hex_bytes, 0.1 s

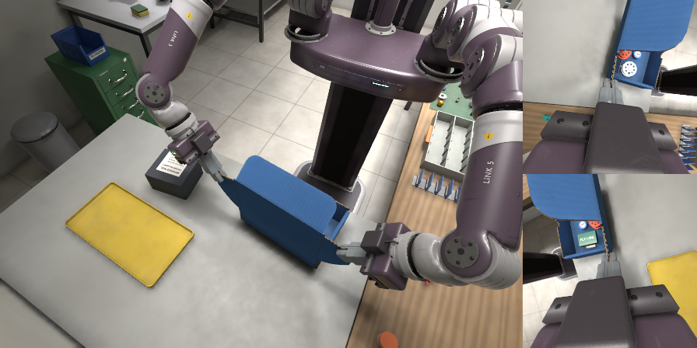R -99 519 383, 48 83 -30, -62 8 -78, 2. L 164 517 195, -45 83 34, 50 -8 86, 2. Base. Camera 710, 0 80 60, 100 0 0

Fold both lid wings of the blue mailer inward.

7F27D782077C80A874FFF7F281B81A8477FC7F7FEA800800800
